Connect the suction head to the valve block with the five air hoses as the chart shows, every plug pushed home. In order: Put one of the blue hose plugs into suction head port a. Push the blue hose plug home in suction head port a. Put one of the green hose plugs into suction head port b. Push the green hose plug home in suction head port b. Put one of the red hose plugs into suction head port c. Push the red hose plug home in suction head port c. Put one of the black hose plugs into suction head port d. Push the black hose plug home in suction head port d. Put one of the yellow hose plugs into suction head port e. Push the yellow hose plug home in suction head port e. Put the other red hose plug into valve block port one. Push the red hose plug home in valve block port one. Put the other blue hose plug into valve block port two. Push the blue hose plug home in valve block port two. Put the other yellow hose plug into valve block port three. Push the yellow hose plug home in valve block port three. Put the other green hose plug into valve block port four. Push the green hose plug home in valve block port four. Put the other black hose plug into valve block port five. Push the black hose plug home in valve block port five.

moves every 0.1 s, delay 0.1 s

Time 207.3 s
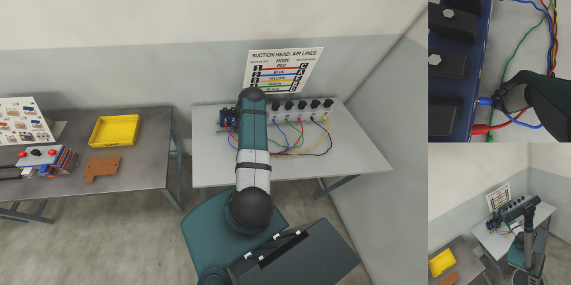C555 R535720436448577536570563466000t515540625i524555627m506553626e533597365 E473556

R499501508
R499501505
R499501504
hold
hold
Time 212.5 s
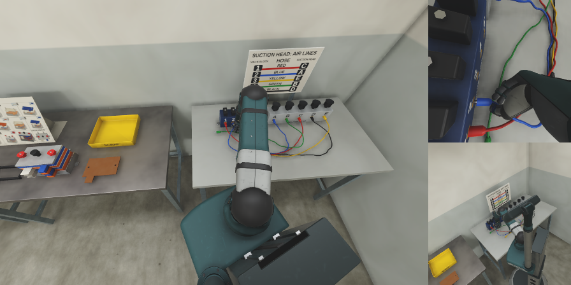C555 R536720434449577538570563466009t515534624i524557625m507558625e534595363 E473556

Rt500504500i500495500m500496500
Ri500494499m500496500
Rt500505500i500494499m500495500
R500500502t500506500i499499499m500495500
R500499504t500502499m500494499
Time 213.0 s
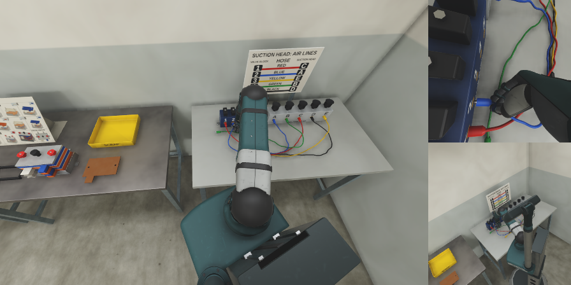C555 R536720434449577538570563466003t515535625i525552626m507553626e534595363 E473556

R499499507t501511497i498493498m499494498
R499499510t501512497m499494497
R499498513t501513497
R499498515
R498498516
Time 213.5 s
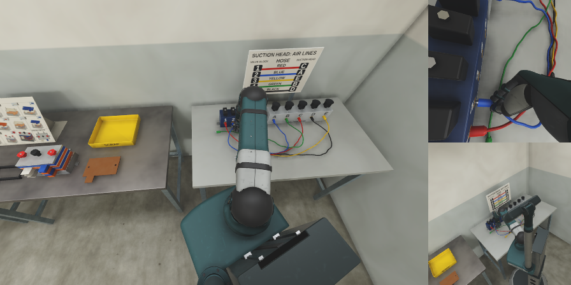C555 R536720435449577537570563465001t514536625i525552626m507552627e534596364 E473556

R498497516
R498496516i497491497
R498495516
R498495516
R498495516
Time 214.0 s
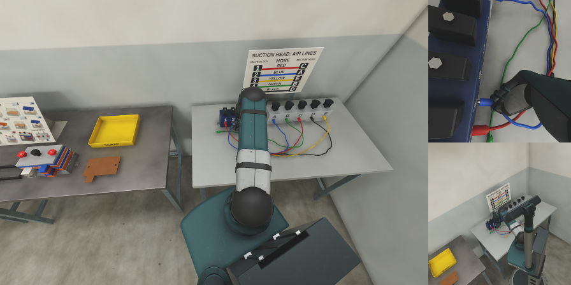C555 R536719437449578537570563465001t514537625i526555627m506552627e534597365 E473556

R499500514
R499504510
R499503506
R499502503
R499502502
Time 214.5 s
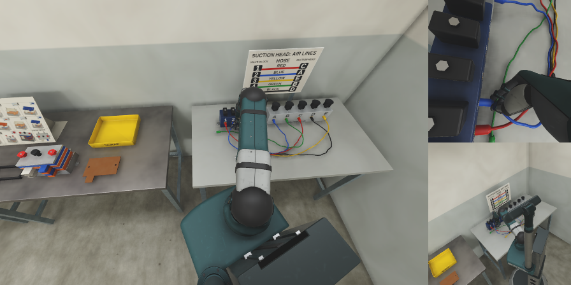C555 R536719438449577538570563466001t514537625i526554627m507552627e534597365 E473556

hold
hold
hold
Rt501508497i497494498m500496497
R499501503t501499499i499503500m500505499
Rt501489499i499513500m500515499
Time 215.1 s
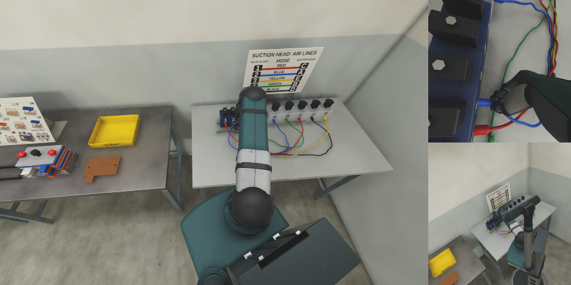C555 R536719437449577538570563466002t515537625i526553627m507553626e534596364 E473556

R499501502t501486500i499517499m500518499
Rt501485499i500519499m500515499
R501498496t500492500i499509499m500507500
R506491488501497499500t500498500
R511485480502494499500
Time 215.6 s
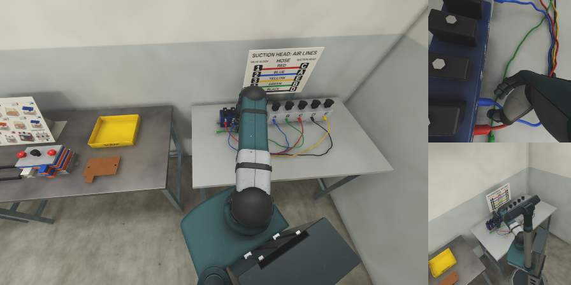C555 R536719436449577538570563467036t515521624i524573625m507572625e534596363 E473556

R513481475503489498500i500499500
R511481475504485497500i500499500
R507483477505482496500
R504486479505481495500m500499500
R501488481505481495500
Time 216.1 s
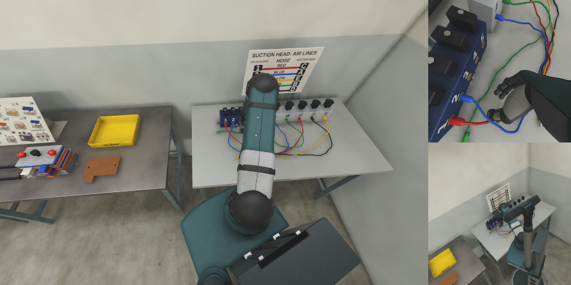C555 R541710423445577531579561489035t515522624i524571625m507572625e537581358 E473556

R499489482505482495500
R495491482505482495500
R492492483505482494500
R489493484505482494500
R487494484505482494500
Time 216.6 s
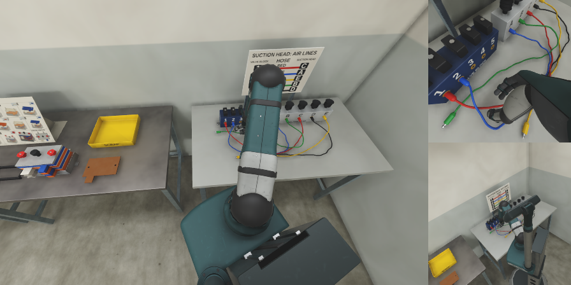C555 R539705414444580520583552521034t515522624i524571625m507571625e537571353 E473556

R484495485505482494500
R482496485505482494500
R481497486506482493500
R481497486506482493500
R481496486506483493500
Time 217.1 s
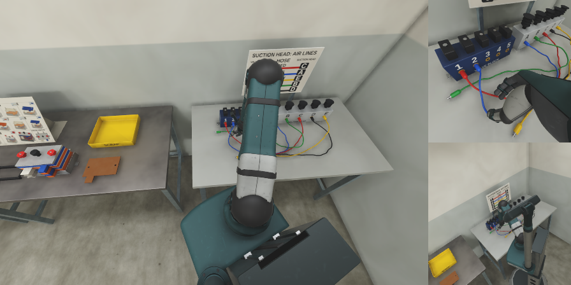C555 R531703406449585511576539552034t515522624i524571625m507571625e534566351 E473556

R481497485506483493500
R481497485506483493500
R480497486505483493500
R481497486505483493500
R481497485506483492500
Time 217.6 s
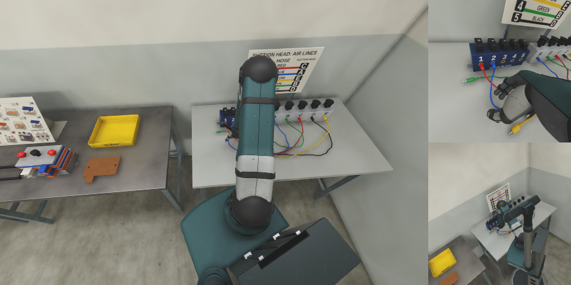C555 R522701398458591505560524576034t515522624i524571625m507571625e529563349 E473556

R481497485506483492500
R480497486506483492500
R481497486506483492500
R481496486507483492500
R481497485507483492500
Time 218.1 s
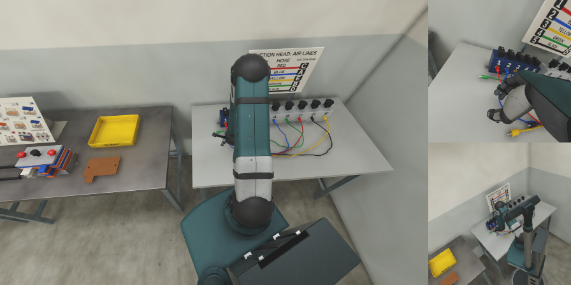C555 R514700391471596504536507593034t515522624i524571625m507571625e523561348 E473556

R481497485506484492500
R481498485506484492500
R481497486507484492500
R481498485507484492500
R482498485507484491500
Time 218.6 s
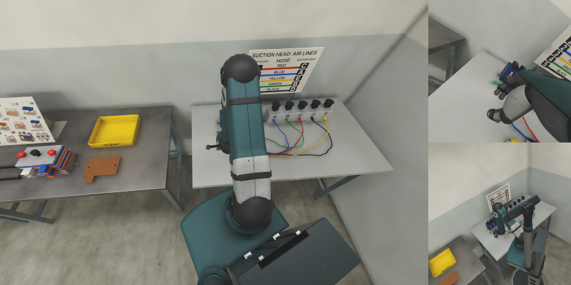C555 R505698384484598510508492599034t515522624i524571625m507571625e516561348 E473556

R482497485508484491500
R482497485508484492500
R485498488506487493500
R489499491505491495500
R493500494503495498500
